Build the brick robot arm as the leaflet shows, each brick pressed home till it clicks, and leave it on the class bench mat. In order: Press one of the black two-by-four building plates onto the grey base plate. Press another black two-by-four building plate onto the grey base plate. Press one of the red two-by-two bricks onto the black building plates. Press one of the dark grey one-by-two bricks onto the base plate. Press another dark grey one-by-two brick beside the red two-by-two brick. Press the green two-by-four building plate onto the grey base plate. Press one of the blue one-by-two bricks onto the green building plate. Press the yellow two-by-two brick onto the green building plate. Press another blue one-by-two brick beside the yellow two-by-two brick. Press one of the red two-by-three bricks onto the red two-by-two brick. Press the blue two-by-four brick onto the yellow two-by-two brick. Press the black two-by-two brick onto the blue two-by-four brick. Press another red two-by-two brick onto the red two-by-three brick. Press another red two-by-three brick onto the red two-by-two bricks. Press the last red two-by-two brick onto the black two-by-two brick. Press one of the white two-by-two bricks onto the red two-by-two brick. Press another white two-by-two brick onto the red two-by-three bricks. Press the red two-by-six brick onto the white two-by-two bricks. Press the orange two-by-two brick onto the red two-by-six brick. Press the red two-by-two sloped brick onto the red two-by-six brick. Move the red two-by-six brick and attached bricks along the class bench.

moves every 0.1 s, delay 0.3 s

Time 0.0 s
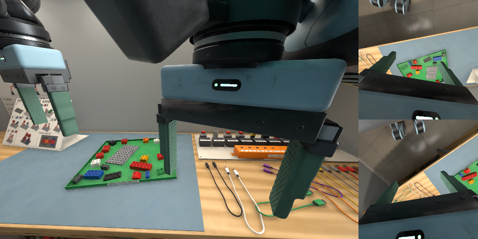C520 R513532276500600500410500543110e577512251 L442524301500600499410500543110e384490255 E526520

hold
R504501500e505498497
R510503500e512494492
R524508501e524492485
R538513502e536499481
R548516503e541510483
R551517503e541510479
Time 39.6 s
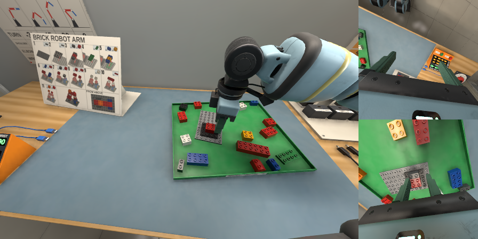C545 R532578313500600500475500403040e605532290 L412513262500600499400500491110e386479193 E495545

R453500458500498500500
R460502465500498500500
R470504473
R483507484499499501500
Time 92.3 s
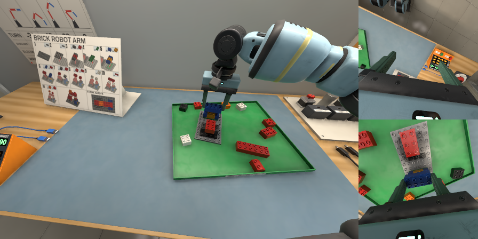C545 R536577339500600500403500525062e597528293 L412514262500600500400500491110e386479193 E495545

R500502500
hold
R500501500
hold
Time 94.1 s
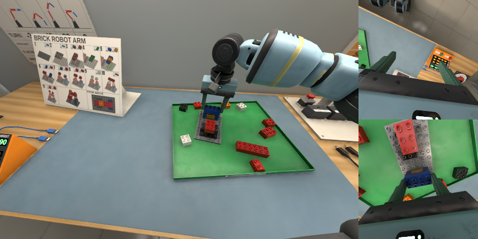C545 R536580341499600500403499526062e597531294 L412514263500600500400500491110e386479193 E495545

R501509500
R501502500
R500500500e499495500
Re499496500
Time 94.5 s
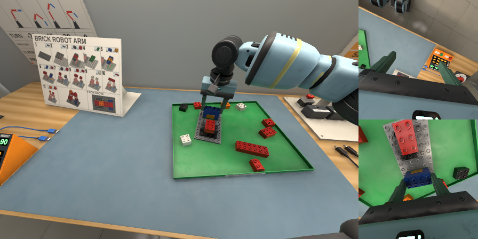C545 R536581341500600501403500526063e597531294 L412514263500600500400500491110e386480194 E495545

hold
hold
R501500500500500500510
R501500500500500500507
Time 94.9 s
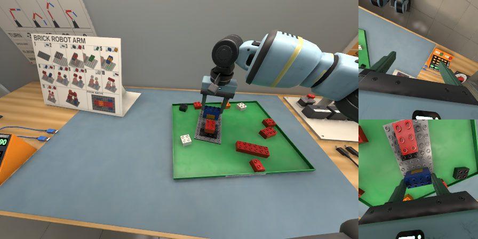C545 R536581341500600500403500526062e597530294 L412514263500600500400500491110e386479193 E495545

hold
hold
R499499500
R499493499
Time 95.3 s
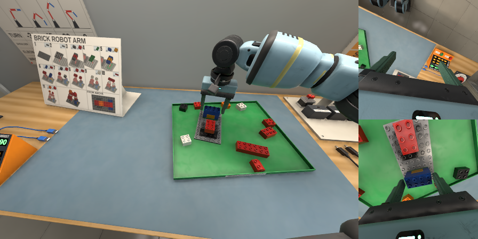C545 R536581341500600500403499526072e597530294 L412514263500600500400500491110e386479193 E495545

R500486500
R500483500
R497484501500501500472
R487490505500502500500
R477497510500503500500
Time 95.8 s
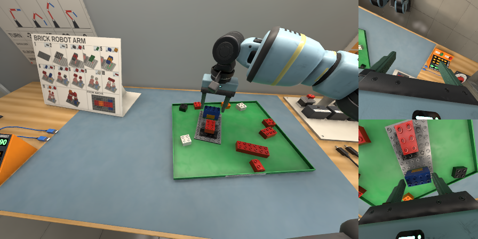C545 R536577341500600500404500526069e597528293 L412514263500600500400500491110e386479193 E495545

R469501514500504499500
R465501517500505500500
R462500517500505500500e454498508
R462499517500505500500e453497504
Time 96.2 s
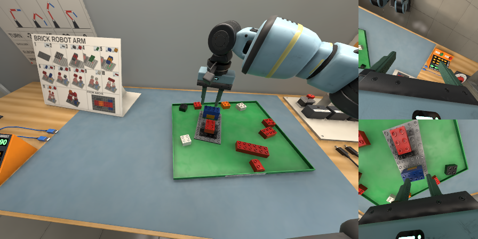C545 R529574344500600500405500530041e587527296 L412514263500600500400500491110e386479193 E495545

R466499515501505500500e456498502
R472501513501504500500e461501500
R483508508e476503500
R493516503500501500500
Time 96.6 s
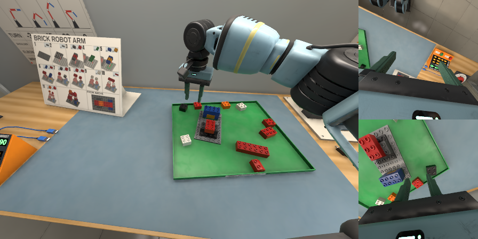C545 R513573351500600499407500537041e567526299 L412514262500600499400500491110e386479193 E495545

R499518502
R500516501
R500511500
R500505500
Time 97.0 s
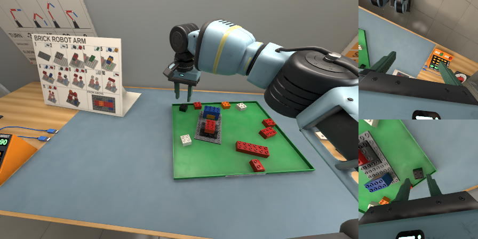C545 R507578354500600499408501540041e560529299 L412514263500600499400500491110e386479193 E495545

R500502500
hold
hold
R501504500
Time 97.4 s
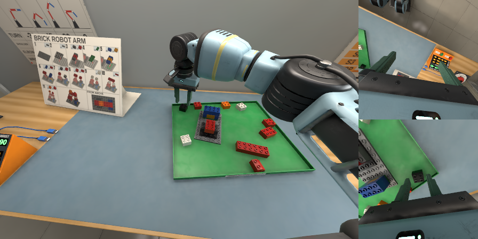C545 R507582354500600500408500540041e560531299 L412514263500600500400500491110e386480193 E495545

R501509500
R501515500
R501517500
R500513500
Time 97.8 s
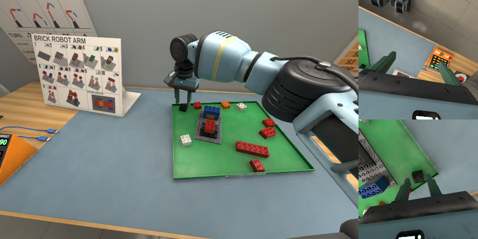C545 R507584354500600500408500540041e561532299 L412514263500600500400500491110e386480193 E495545

R500506500500500500460
R500502500
hold
hold
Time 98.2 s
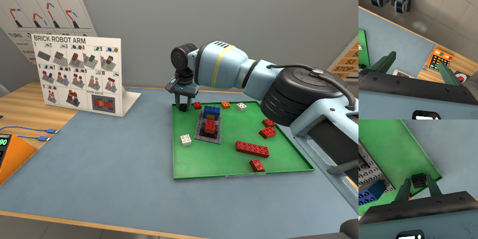C545 R507590354500600500408500540041e561535300 L412514263500600500400500491110e386479193 E495545

R500499500
R500493500
R502484499
R512470493500498500500
R525462486500496500500e535478497
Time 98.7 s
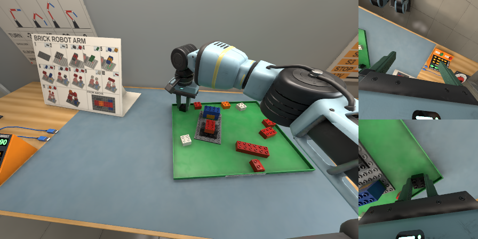C545 R507589354500600500408500540030e561534300 L412514263500600500400500491110e386479193 E495545

R540467478500494500500e553480494
R550479472499493500500e563489490
R550490473499493500500e560497487
R543497477499493500500e549500486
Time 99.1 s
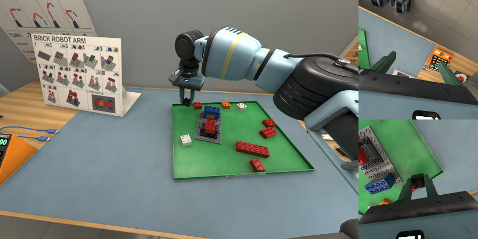C545 R515576350500600501407500536030e576527298 L412515263500600500400500491110e386480193 E495545

R526500485
R511503494
R502505500
R501505501
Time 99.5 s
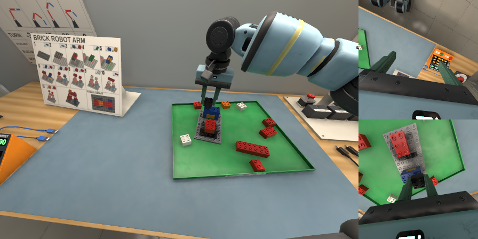C545 R534572340500600501404499526030e596526293 L412514263500600500400500491110e386479193 E495545

hold
R500502500
R500502500
R500502500
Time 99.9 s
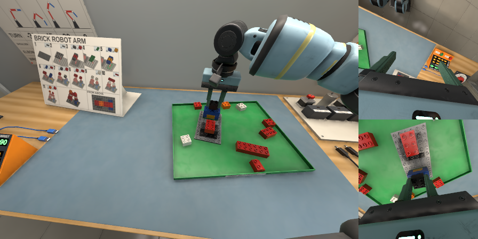C545 R536574339500600500404500526030e597527293 L412515263500600499400500491110e386480193 E495545

hold
hold
R500501501500499500500
R499503502
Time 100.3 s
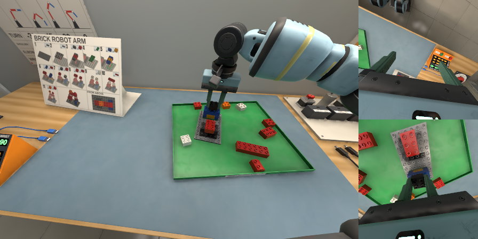C545 R536574339500600500404500526030e597527293 L412515263500600500400500491110e386480193 E495545

R500504502
R501504502
R501502502
R500502502
R500501501
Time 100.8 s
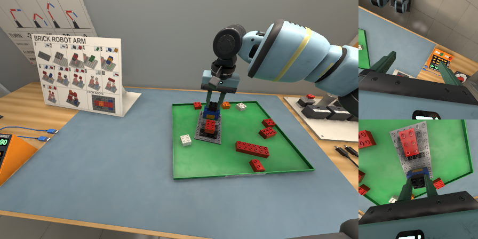C545 R536576340500600500403500525030e597528293 L412515263500600500400500491110e386480193 E495545

R501502500
R501507499
R500511499
R500512500
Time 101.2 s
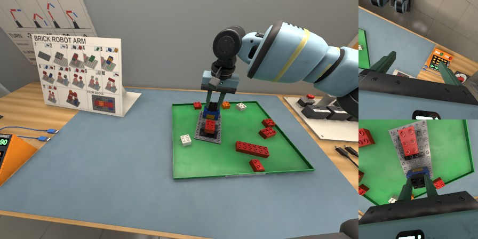C545 R536576340500600500403500525030e597528294 L412515263500600500400500491110e386480193 E495545

hold
R500506500
R500501499
hold
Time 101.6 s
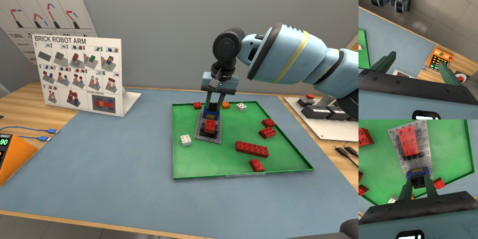C545 R536577340500600501403500525030e597529294 L412515263500600500400500491110e386480194 E495545

R500500499
hold
hold
R500500500500500500510
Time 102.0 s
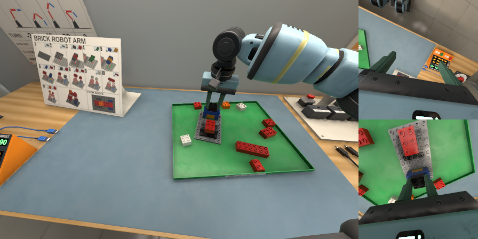C545 R536577340500600500403500525030e597529294 L412515263500600499400500491110e386480193 E495545

R500500500500500500507
hold
hold
R500499500
R500493500
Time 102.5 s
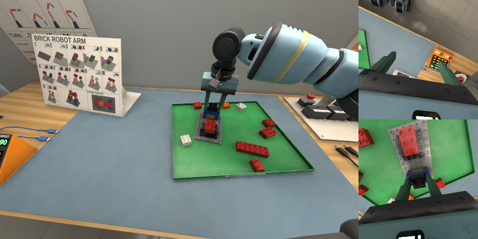C545 R536577340500600500403500525037e597529294 L412515263500600500400500491110e386480193 E495545

R500485501500499500500
R498479502500498500500
R496477506500496500504e490487501 Le501500500
R490485514500491500500e482490504
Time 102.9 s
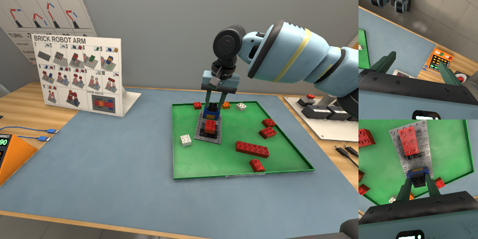C545 R536574340500600500403500525037e596527293 L412515263500600500400500491110e386480193 E495545

R485495523500486500500e472496508
R482500528500483500500
R482501529500482500500
R484504525501484500500
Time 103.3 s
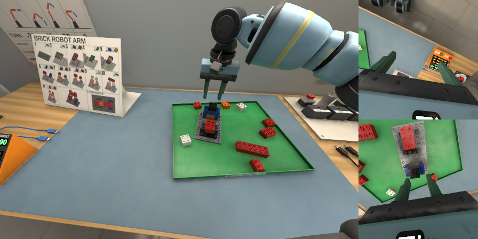C545 R532567346500600500401500512041e589524295 L412514263500600500400500491110e386479193 E495545

R487509520501487500500
R492522512501492500500
R497534505
R500533502
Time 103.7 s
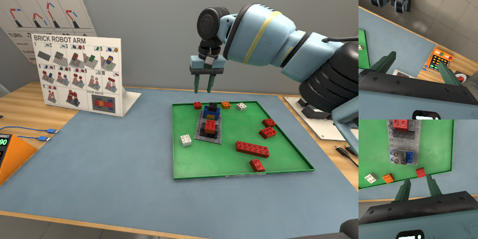C545 R525569357500600500401500489041e574525298 L412514263500600500400500491110e386479193 E495545

R500522501500500500500
R500511500
R500505500
hold
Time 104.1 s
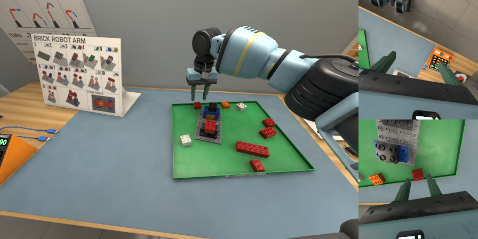C545 R524581358500600500401500486041e574532299 L412514263500600499400500491110e386479193 E495545

R500501500
hold
hold
hold
R501504500e501498500
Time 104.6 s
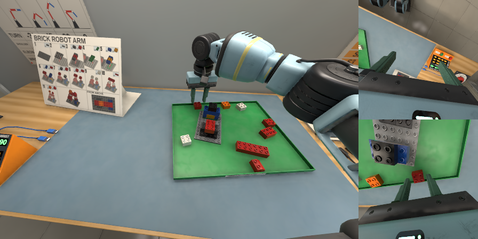C545 R524583358500600500401500486041e574533299 L412514263500600500400500491110e386479193 E495545

R501508500
R501512500
R500515500
R500512500
R500507500500500500460
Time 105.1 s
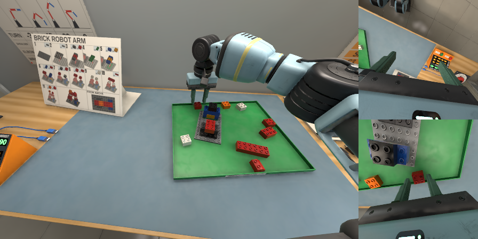C545 R524585358500600500401500486041e575533299 L412514262500600499400500491110e386479193 E495545

hold
hold
hold
R500498500
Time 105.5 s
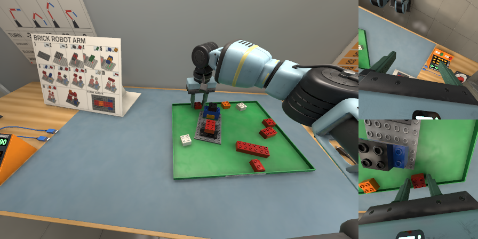C545 R524589358500600500401500486031e575535299 L412514262500600500400500491110e386479193 E495545

R500492500
R500484500
R500471500
R500461498500501500500
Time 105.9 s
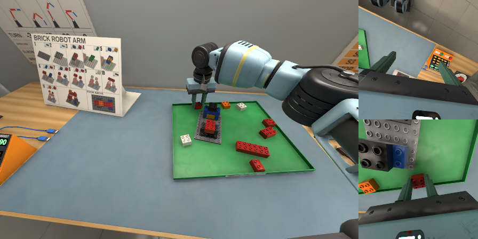C545 R524589358500600500401500486030e575535299 L412514262500600500400500491110e386479193 E495545

R501460489500503500500e507479496
R504468478500506499500e516480496
R506481466500510499500e530488493
R507494455499513500500e538495492
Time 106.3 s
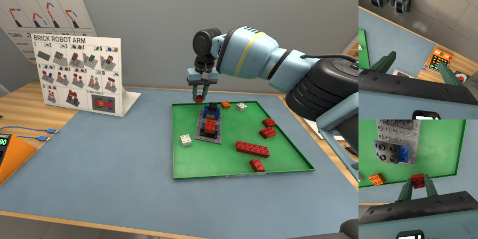C545 R524575357500600500401500487030e575527298 L412514262500600499400500491110e386479193 E495545

R508500448499515501500e539498490
R509500443499516501500e538498488
R508502446499515500500e533500488
R507504455499513500500e522500491
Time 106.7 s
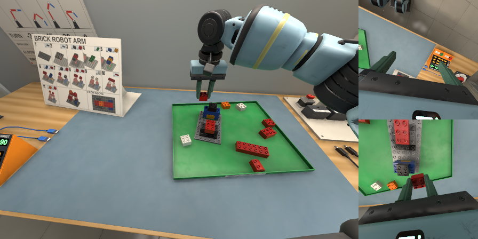C545 R527569341500600501400500503030e590524295 L412515263500600499400500491110e386480193 E495545

R504508472498509500500e514501494
R502512491
R500511501
R500507502
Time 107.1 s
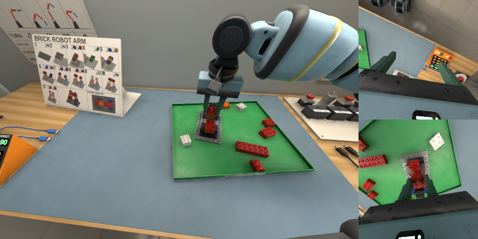C545 R530569320500600501403500524030e601523291 L412514263500600499400500491110e386480193 E495545

R500504500
R500503500
hold
R500501500
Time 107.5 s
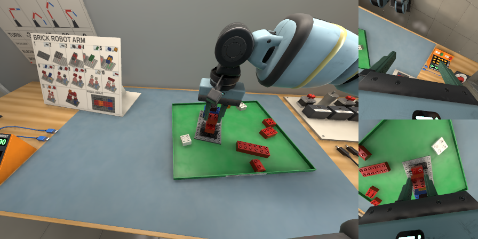C545 R530573319500600500403500525030e601525291 L412514262500600500400500491110e386479193 E495545

R500501500
hold
hold
hold
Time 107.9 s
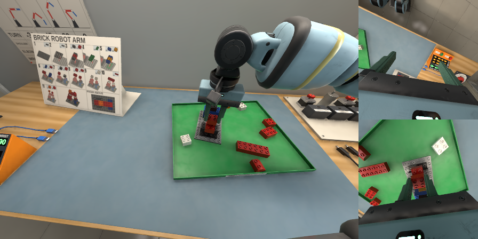C545 R530573319500600500403500525030e602525291 L412514262500600500400500491110e386479193 E495545

R500501501
R499502502500501500500
R500504502
R501504502
R500503502
hold
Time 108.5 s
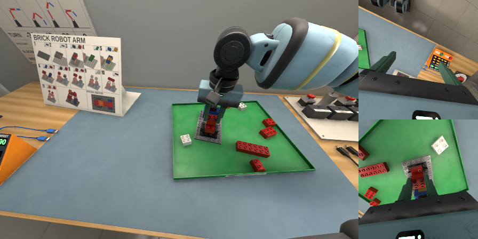C545 R530574320500600500403500526030e601526291 L412514262500600500400500491110e386479193 E495545

R500501500
R501502500
R501507500
R500511500500500500500
R500512500
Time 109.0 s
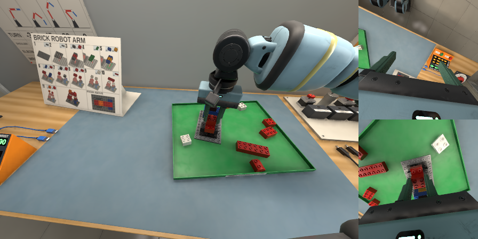C545 R530575321500600500403500526030e601526291 L412514262500600500400500491110e386479193 E495545

hold
R501506500
R501501500
R500500500
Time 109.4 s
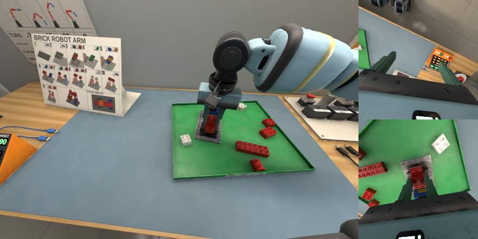C545 R530576321500600500403500526030e601527292 L412514262500600500400500491110e386479193 E495545

hold
hold
R500500500500500500510
R500500500500500500507
hold
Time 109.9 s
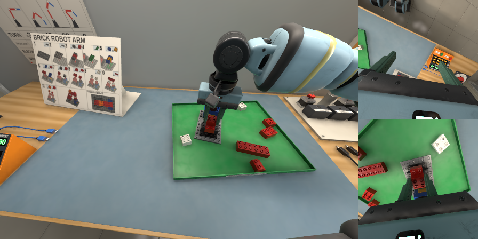C545 R530576321500600500403500526030e601527291 L412514262500600499400500491110e386479193 E495545

hold
R500496500
R501489500
R505479499500498500500
